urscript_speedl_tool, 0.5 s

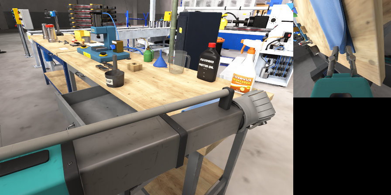R 244 341 516, -21 67 71, 19 75 -64, 16. Camera 1277, 1 45 89, 100 -2 0

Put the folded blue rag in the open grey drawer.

speedl(in_tool([0.001, 0.032, -0.056, 0.10, 0.00, 0.00]), a=5)
rq_move(180)
